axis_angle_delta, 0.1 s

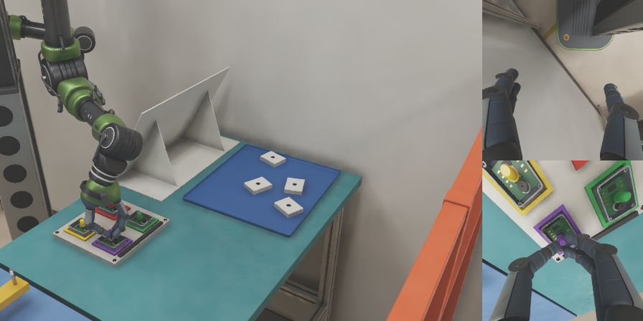R 109 -509 917, 8 -2 -100, 99 15 7, 3, tips 0 -11 145, 12 12 146, -12 8 145. L 99 219 945, 12 -1 -99, -99 9 -12, 126, tips 0 75 145, 12 -74 147, -12 -74 147. Base. Camera 74 -1545 1695, 29 81 -50, 94 -33 1

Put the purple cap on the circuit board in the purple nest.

right position: 0.0 0.0 -0.1; rotation: -0.71 -0.71 0.00 1.1; gripper: 0.0; thumb: 0.0 0.3 -0.1; index: 0.0 -0.5 -0.2; middle: 0.0 0.0 0.0
base: 0.0 0.0 0.0
